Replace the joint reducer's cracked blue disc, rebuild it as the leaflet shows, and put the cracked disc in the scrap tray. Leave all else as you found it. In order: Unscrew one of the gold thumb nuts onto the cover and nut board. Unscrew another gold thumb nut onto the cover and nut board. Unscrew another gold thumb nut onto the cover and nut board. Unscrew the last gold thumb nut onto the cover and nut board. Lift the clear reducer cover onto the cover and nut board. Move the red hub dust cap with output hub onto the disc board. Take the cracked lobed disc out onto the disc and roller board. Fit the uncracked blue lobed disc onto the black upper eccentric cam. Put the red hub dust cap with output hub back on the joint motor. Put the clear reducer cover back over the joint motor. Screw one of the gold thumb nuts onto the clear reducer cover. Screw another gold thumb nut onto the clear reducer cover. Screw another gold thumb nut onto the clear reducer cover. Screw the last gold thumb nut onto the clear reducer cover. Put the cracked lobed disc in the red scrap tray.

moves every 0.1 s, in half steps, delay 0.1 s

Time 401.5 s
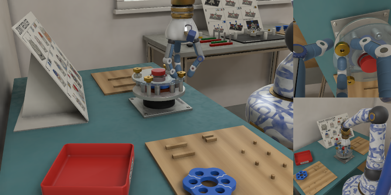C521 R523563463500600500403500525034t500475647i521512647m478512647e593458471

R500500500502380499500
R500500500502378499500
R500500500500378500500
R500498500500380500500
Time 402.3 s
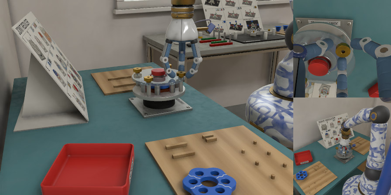C521 R523563463500600500497500400034t500475647i521512647m478512647e593458473

R499498498500380500500
R500500500501380502500
R500500500501380502500
R500500500500380500500e498504520
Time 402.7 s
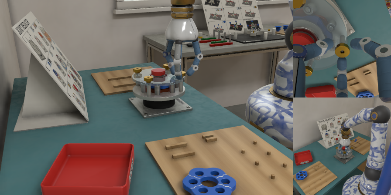C521 R523563463500600500576500435034t500475647i521512647m478512647e592458474

R500500500500384500500
R499500503501412502500
R500500500501456502500
R500500500500488500500
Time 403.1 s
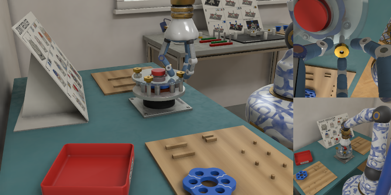C521 R523563463500600500600500503034t500475647i521512647m478512647e592459478

hold
hold
Rt500505500i495497500m506497500
hold
Rt500505500i495497500
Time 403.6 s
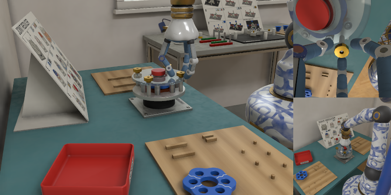C521 R523563463500600500600500504032t500476647i520512647m479512647e592459478

Rt500505500i495497500m503498499
Rt500505500i495497500m501499499
Rt500503499i496498498m506497498
Rt500506497i491495495m511493495
Rt500508495i489494493m514492493
R500498500500526500500
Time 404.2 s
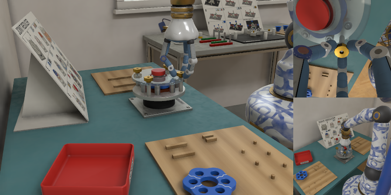C521 R523563463500600500600500504022t500481647i515509647m483510647e592459478

R500498500500574500500
R500498500500608500500m512492494
R500498500500618500500t500509496i488495494m513490493
R500498500500620500500t500510496i486494493m514489492
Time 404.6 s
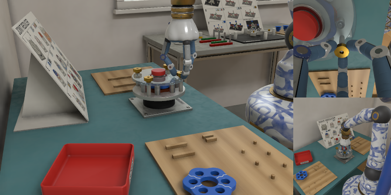C521 R523563463500600500591500459021t500482646i515508646m484511647e592459476

R498498501498622501500t500511495i484493492m515488491
R498498501497622499500
R498498501499620498500
R498498501500620500500
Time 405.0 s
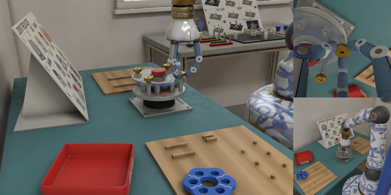C521 R524563463500600499525500403020t500482646i515508646m484511647e593458473

R498498501500620500500
R498498501500622500500
R498498501500620500500
R499498503498620501500
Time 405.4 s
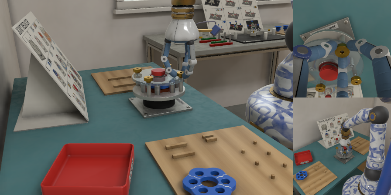C521 R524563463500600500440500420020t500482646i516508647m484510647e593458471

R499498503498622501500i483494491
R499498503500622500500
R499498503499620498500
R499498503497620499500
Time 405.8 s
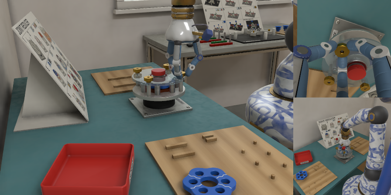C521 R523563462500600501400500497020t500482646i515509647m484510647e593458470

R499498503500622500500e499500503
R501498502500622500500
R502498503500620500500
R501498502500620500500
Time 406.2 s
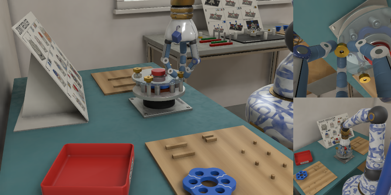C521 R523563462500600500436500577020t500482646i515509646m484509647e592458470

R501498502500622500500
R501498502498622501500
R503498501498620501500i485492492m515491492
R503498501500592500500
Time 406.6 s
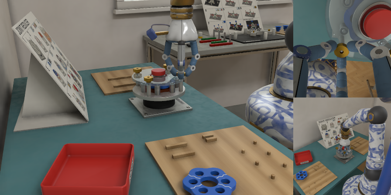C521 R523563463500600500520500598020t500482646i514509646m483508647e592458469

R501498502500544500500
hold
R502498499500502500500
Ri486492492m516492492
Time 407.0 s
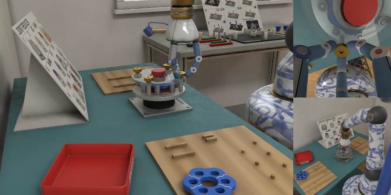C521 R523563463500600500558500581020t500481646i514509646m483508647e592458469

hold
R500498500500498500500t500506497i492496496m508496496
Rt500499500i499500500m500499500
R500498500500496500500i501501500m499500500
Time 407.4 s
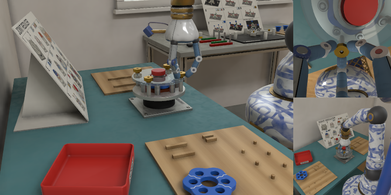C521 R523563463500600500558500581021t500481646i515509646m483509647e592458469

R502498499500496500500t500499500i501501500m499501500
R502498499500470500500t500498500i502501500m499501500
R500500500500426500500t500497500m498501500
R500500500500396500500t500496500i505502500m496502500
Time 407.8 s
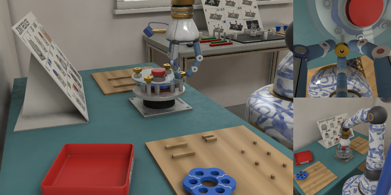C521 R523563463500600500543500590026t500479646i517511647m481510647e593458469

R500500500502382499500m497502500
R500500500502378499500
R498500501500378500500e499500510
R498498501500380500500
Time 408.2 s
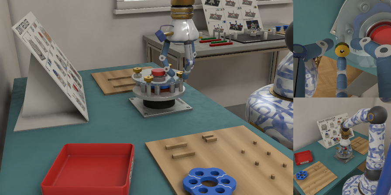C521 R523563463501600500459500591033t500475646i521512647m478512647e592458469

R501498502500380500500
R502500499500378500500m500501499
R500500500501380502500
R500500500501380502500
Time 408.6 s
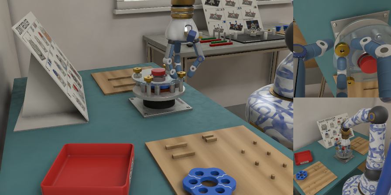C521 R523563463500600500403500525034t500475646i522513647m478512647e592458470

R500500500502380499500
R501500502502380499500
R500500500502380499500e499500510
R500498500500378500500
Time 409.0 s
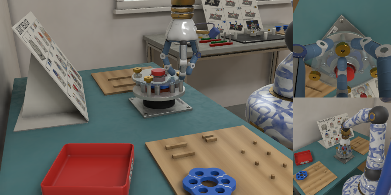C521 R523563463500600500420500440034t500475646i522513647m478513646e593458471

R498498501500380500500
R500500500501380502500
R500500500503378501500
R501498502502380499500
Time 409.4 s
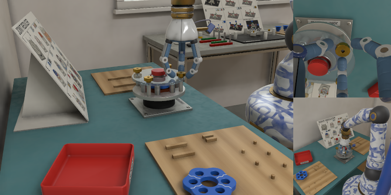C521 R523563463499600500497500400034t500475646i522513647m478513646e593458472

R500498500502380499500e498502513
R500500500500380500500
R500500500500378500500
R500500500501380502500
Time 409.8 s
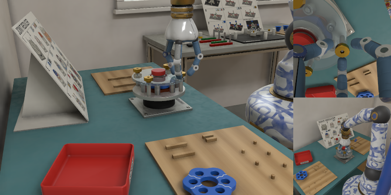C521 R523563463500600500576499435034t500475646i522513647m478513646e592459475

R500500500501382502500e499502517
R500500500500410500500
R498500501500456500500
R500498500
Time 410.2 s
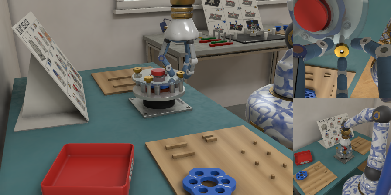C521 R523563463500600500600500503034t500475646i522513647m478513646e592459478

hold
hold
Rt500504500i495497499m503498500
hold
R500500500t500504500m503498500
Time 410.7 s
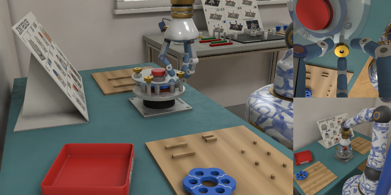C521 R523563463500600500600500504030t500477646i520511647m479512646e592459478

Rt500504500i496498500m504498500
Rt500504500i497498500
Rt500505500i497498500m504498500
Rt500502499i498499499m502499499
Rt500506497i492496496m508495496
Rt500510495i487492493m513492493
Rt500512494i486492492m515491492
R500500500500526500500
